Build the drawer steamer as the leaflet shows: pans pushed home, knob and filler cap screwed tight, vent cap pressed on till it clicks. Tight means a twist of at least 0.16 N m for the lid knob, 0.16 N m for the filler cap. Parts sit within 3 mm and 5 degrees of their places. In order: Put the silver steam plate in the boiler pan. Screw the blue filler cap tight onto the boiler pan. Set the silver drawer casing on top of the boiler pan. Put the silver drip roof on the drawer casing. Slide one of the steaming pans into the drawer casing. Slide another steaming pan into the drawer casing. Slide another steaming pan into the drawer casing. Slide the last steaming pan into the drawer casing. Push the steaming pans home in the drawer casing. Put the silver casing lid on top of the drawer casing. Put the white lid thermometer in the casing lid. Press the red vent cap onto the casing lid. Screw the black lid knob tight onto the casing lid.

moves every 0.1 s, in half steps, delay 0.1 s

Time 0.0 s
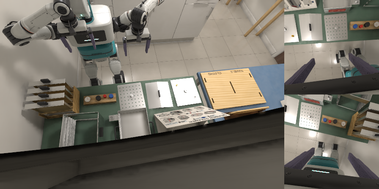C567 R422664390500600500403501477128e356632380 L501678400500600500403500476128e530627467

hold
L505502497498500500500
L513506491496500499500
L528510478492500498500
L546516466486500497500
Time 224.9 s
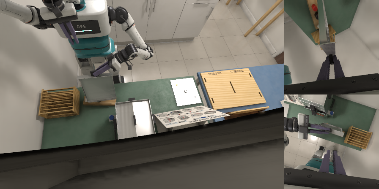C567 R422638379506600493405503468012e345590385 L441682360418545464515457411013e524706429

L553536544472500495500e514526612
L551536544472500495500
L548536539472500495500
L546534537472502495500
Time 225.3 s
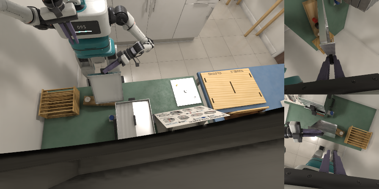C567 R422638379506600493405503468012e345591386 L452690370420539455513438423013e524712456

L544534535472502495500
L541540530472500495500
L536548525470500495500
L535552521470500495500e425516568
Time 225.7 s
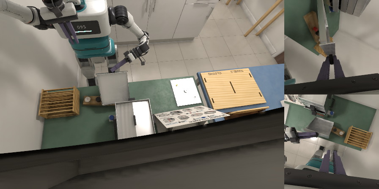C567 R422638379506600493405503468012e345591386 L462699377421531447510422439014e512715478

L535550519472500495500
L535548519472502495500
L538548517470502495500
L538548515470500495500
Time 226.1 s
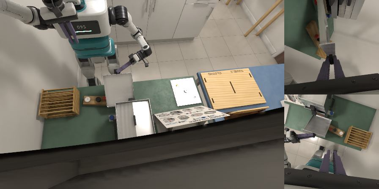C567 R422638379506600493405503468012e345591386 L471712381422520441507409460014e498717488

L538550515470500495500
L536552517470500495500
L534550516470500495500
L534550516471500493500
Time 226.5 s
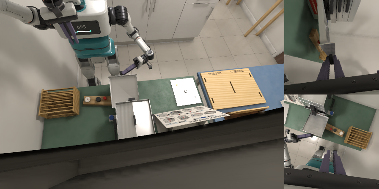C567 R422638379506600493405503468012e345591386 L478722385422510438505403478014e491719489

L532548514471500493500
L528542511472498495500
L523536508476498496500
L515522505485500495500
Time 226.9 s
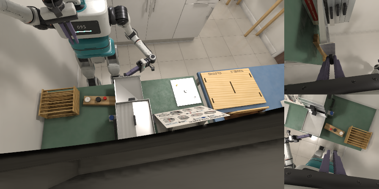C567 R422638379506600493405503468012e345591386 L485733388423499436502400499014e488721486

L508512503491500496500
L504504503
hold
L500498500
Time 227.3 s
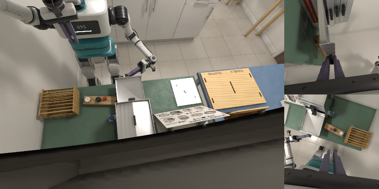C567 R422638379506600493405503468012e345590386 L486734388423499436500400500014e489721485

hold
hold
L499498496496502499500
L500498490
L502498488496502501500
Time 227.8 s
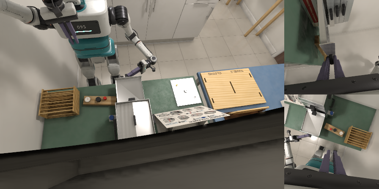C567 R422638379506600493405503468012e345590386 L486734387422499437500400501014e490722484

L502498488
L500498488
L502498488
L502498488496500499500
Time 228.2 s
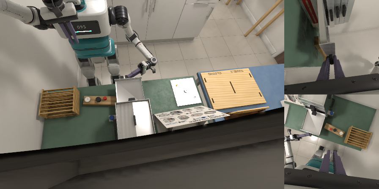C567 R422638379506600493405503468012e345590386 L487734384422499438501400501014e491722482

L502498488
L500498490
L502498490496500499500
L502496488
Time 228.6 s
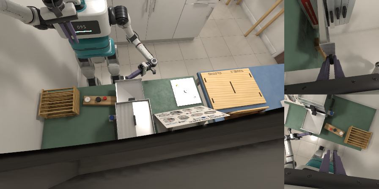C567 R422638379506600493405503468012e345590386 L487734381422499438500400502014e492723480

L502496488
L500498490
L500498490496502501500
L500496490
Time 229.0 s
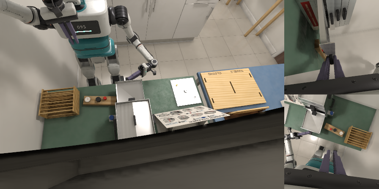C567 R422638379506600493405503468012e345590386 L488734379422499437500400502014e492724478

hold
hold
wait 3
L496496499
hold
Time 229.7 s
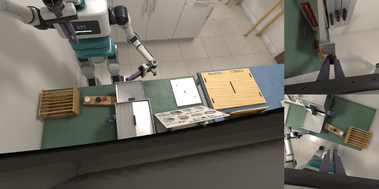C567 R422638379506600493405503468012e345590386 L487734378422499437500400502014e493724477

hold
hold
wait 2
L501498496
L502498490
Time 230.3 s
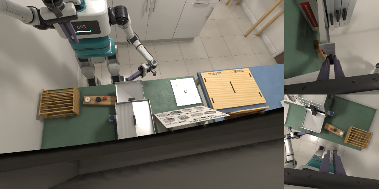C567 R422638379506600493405503468012e345590386 L487734378422498437500400502014e493724477

L502498480496502499500
L501498470
L504498456
L506498446
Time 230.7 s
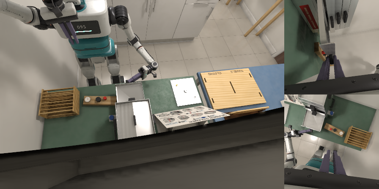C567 R422638379506600493405503468012e345590386 L488734371422498438500400502014e495725471

L509498441
L509498439
L510498437
L510500437
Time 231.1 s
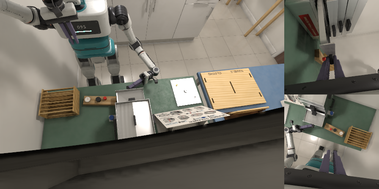C567 R422638379506600493405503468012e345590386 L491734357422498438500400502014e500725459

L511502441
L511502449
L508500457
L506500465
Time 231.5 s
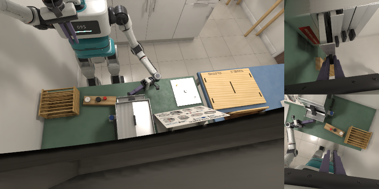C567 R422638379506600493405503468012e345590386 L493735345421498438500400502014e503724447

L504498476
L502498488
L501498496
hold
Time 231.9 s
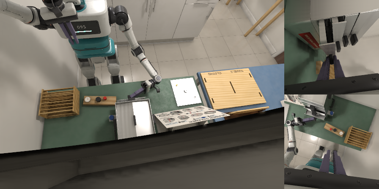C567 R422638379506600493405503468012e345590386 L493735342421499438500400502014e504724444

L500496500
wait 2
L500500500
L498502502500500500518
hold
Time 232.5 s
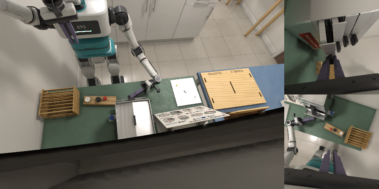C567 R422638379506600493405503468012e345590386 L493736342421499438500400502014e504724444

hold
L500500500
hold
hold
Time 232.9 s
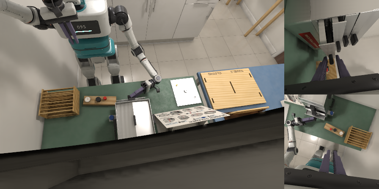C567 R422638379506600493405503468012e345590386 L493736342421499438500400502032e504724444

hold
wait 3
L502502500
hold
hold
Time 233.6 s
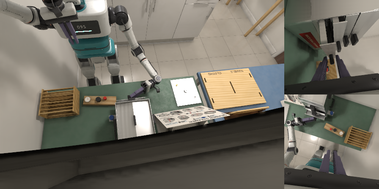C567 R422638379506600493405503468012e345590386 L493736342421498438500400502032e504724444

hold
L500500512
L497500526
L495500536502500500500
L495500538502500500496
